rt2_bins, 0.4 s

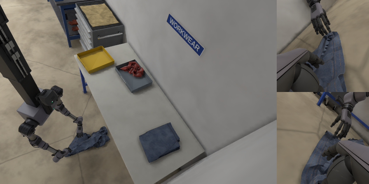R 220 -160 73, 1 5 -100, 9 99 5, 96, tips 15 -11 123, 26 104 125, 5 105 125, -16 105 122, -39 101 104. L 243 132 72, 2 -5 -100, -35 94 -6, 96, tips 15 10 123, 26 -104 125, 5 -105 126, -16 -105 122, -39 -99 105. Base. Camera 947 -549 2415, -6 58 -81, 94 32 16

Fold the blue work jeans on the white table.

0 130 127 128 128 128 128 0 128 128 128 128 128 128 128 128 128 128 128 128 128 128 128 130 128 127 128 128 128 0 128 128 128 128 128 128 128 128 128 128 128 128 128 128 128 128 128 128
